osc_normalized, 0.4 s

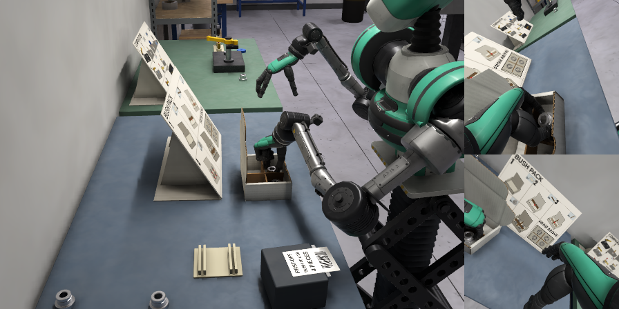R 306 -394 188, 0 0 -100, 100 0 0, 96, tips 15 -12 123, 21 106 124, 4 106 125, -13 107 122, -28 104 102. L 352 -166 34, 0 0 -100, -50 87 0, 14, tips 16 -27 124, 15 -65 125, 7 -45 63, -10 -43 56, -22 -42 51. Base. Camera 548 1037 717, -5 -88 -47, -100 6 -1

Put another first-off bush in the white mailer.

[0.000, 0.000, 0.000, 0.000, 0.000, 0.000, -1.00, 0.000, 0.000, 0.000, 0.000, 0.000, 0.000, 0.000, 0.000, 0.000, 0.000, 0.000, 0.000, 0.000, 0.000, 0.000, 0.000, 0.000, 0.000, 0.000, 0.000, 0.000, 0.56, -0.004, 0.084, 0.014, -0.005, -0.088, 0.017, 0.000, 0.000, 0.000, 0.000, 0.000, 0.000, 0.000, 0.000, 0.000, 0.000, 0.000, 0.000]
